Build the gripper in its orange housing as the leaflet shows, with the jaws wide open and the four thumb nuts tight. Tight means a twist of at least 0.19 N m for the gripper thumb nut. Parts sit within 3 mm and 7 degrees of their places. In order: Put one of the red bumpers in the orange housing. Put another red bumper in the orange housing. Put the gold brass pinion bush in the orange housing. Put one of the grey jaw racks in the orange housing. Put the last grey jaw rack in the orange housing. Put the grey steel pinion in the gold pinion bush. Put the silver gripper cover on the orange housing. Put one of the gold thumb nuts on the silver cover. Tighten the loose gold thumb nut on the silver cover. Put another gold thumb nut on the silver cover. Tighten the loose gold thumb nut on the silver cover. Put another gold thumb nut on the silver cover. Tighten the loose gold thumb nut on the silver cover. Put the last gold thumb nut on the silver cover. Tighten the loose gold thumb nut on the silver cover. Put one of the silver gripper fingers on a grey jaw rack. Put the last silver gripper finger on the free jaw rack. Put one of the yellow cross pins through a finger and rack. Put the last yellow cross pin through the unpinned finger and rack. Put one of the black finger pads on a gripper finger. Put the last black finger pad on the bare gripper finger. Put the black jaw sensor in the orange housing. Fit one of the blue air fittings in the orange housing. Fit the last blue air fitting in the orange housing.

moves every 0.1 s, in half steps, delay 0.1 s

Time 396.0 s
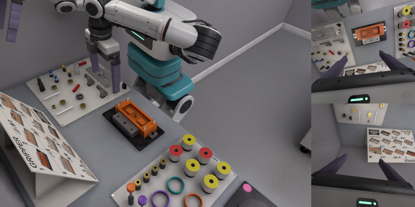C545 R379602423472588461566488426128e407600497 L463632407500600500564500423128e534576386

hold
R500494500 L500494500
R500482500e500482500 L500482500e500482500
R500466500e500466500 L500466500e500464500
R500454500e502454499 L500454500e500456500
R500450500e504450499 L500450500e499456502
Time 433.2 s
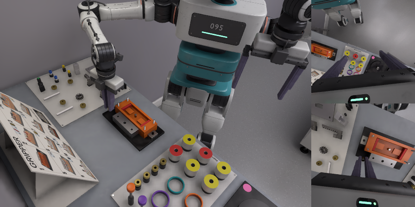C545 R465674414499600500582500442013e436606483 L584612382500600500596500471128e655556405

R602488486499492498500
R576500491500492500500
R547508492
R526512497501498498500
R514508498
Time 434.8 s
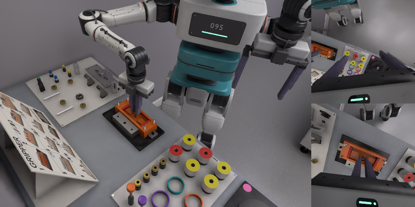C545 R490674410500600500586500448013e441608467 L584612382500600500596500471128e655556405

R501506502
R500508500
R500510500
R500512500
R500514500
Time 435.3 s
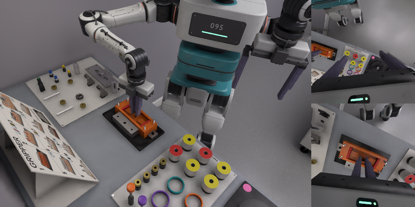C545 R490676410500600500586500448013e441609467 L584612382500600500596500471128e655556405

R500516500
R500514500
R500510500
hold
hold
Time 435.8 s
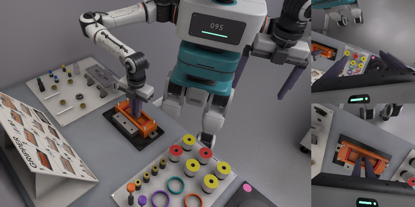C545 R490679410500600500586500448013e441610467 L584612382500600500596500471128e655556405

hold
R500500500500500500510
R500500500500500500507
hold
hold
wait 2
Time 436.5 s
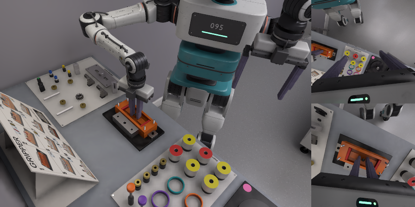C545 R490679410500600500586500448020e441610467 L584612382500600500596500471128e655556405

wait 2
R500476500
R497454503500496500500
R476454521500478500500
R453468541500458500500
R434482555500442500500
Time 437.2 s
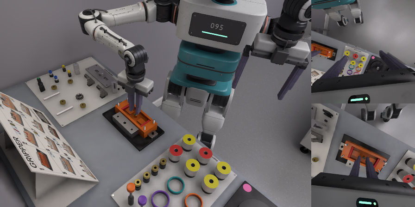C545 R488672412500600500589500454020e440607470 L584612382500600500596500471128e655556405

R427492562500434500500
R426498565500432500500
R423498563501432502500
R423498563501430502500
R424498565502430501500
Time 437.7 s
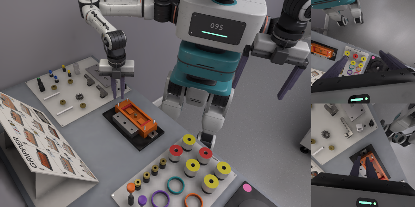C545 R468669428500600499599500512020e434604496 L584612382500600500596500471128e655556405

R426498565502430499500
R431502559500434500500
R451514542501454502500
R473526522501476502500
R486524510501490502500
